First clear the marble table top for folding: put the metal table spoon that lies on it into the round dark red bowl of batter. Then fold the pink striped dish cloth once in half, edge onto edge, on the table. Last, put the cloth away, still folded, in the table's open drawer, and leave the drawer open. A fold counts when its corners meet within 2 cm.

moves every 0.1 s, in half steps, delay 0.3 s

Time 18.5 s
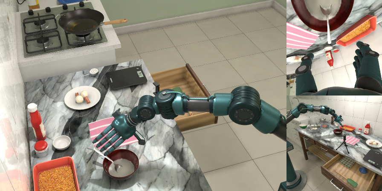C541 R453785507434575506460472413117t500431645i535566648m512566647r488567647l465567647

R504506533447574502500t500506499i500490499m500490499r500490499l500489500
R505508535445574503500t500506500i500489500m500490500r500490500l500489501
R502508534447574504500t500507499i500489500m500489500r500489500l500489500
R503506536449574505500t500509500i500488500m500488500r500488500l500488500
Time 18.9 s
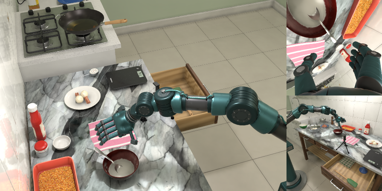C541 R454787515438578509425445463093t500441645i535553646m512552646r488553646l465552646

R502508534449576505500t500510500i500488500m500488500r500488500l500488500
R505508535449576505500t500510500i500489500m500495500r500495500l500495500
R505508535450576507500t500511500i500495500m500495500r500495500l500495500
R505504535450578507500t500511500i500496500m500496500r500496500l500497500
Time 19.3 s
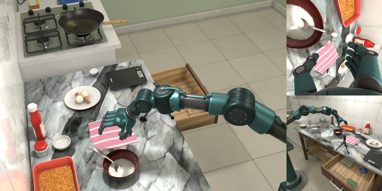C541 R455788521441580512422440518076t500446644i535542646m512541646r488541646l465540646

R504508533450576507500t500510500l500497500
R503508536451576509500t500502500i500499500m500500501r500500501l500499500
R505510535452576510500t500507499i500496500m500496500r500496500l500496500
R505514535451576511500t500501500i500499500m500499500r500499500l500499500
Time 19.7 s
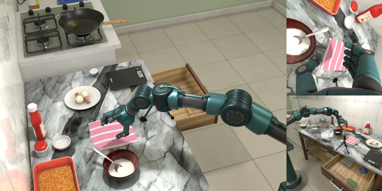C541 R456790528444582514451454574060t500457645i535534646m512535646r488535646l465534647

R506518536447574513500t500504500
R507522535446572514500t500507500i500499500m500498500r500498500l500498500
R509526534443570514500t500515497i500495499m500495499r500494499l500495499
R509530534441570515500t500502500i500501500m500501500r500501500l500501500
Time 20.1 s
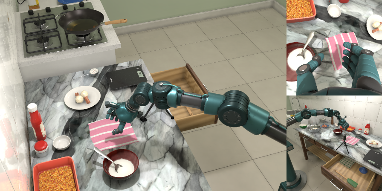C541 R457792535446583514501484599053t500461644i535532647m512532647r488533647l465532647

R510530536438568514500t500499500m500502500r500502500l500502500
R511530533437564512500
R512534535435564512500
R510538531435560509500
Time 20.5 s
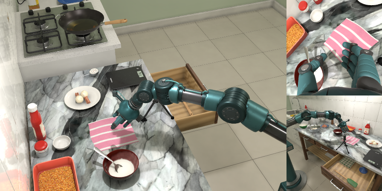C541 R458797542443582508548525584044t500468644i535530646m512531646r488531646l465531646

R509548530441554508500
R507562524451542504500
R503564512467528504500
R502560508480514503500
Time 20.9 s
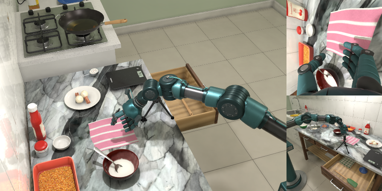C541 R460804549439579498573557538049t500465644i535533646m512533646r488533646l465532646

R501550502
R502544503496502500500
R500522500
R500508500
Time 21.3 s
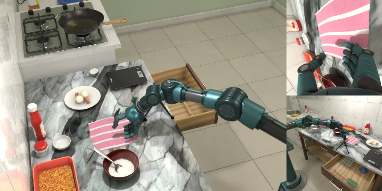C541 R461817551436577492576564511049t500465644i535533646m512533646r488533646l465533646

hold
hold
R500504500
R500508500
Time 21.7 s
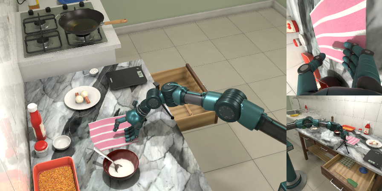C541 R461821551436577492576564510049t500465644i535533646m512533646r488533646l465533646

R500512500
R500508500
R503506493
R511506484500502500500
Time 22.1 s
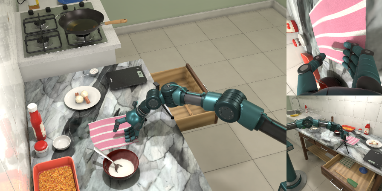C541 R461822551436577492576564510049t500465644i535533646m512533646r488533646l465533646

R517506471499504498500
R524506459500510496500l500502500
R532504448500516496500m500502500
R544504441500524493500i500503501m500503501r500502501l500503501
